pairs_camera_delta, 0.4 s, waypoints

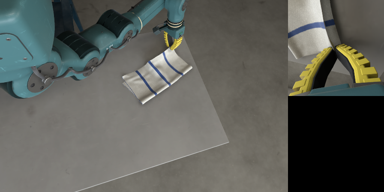R 129 -231 943, 3 49 87, -64 -66 39, 0. Camera 817, 10 -35 -93

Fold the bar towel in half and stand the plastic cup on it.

position x=+5 y=+3 z=+16 rotation rx=-4.8 ry=+4.0 rz=-1.8 grip=+1
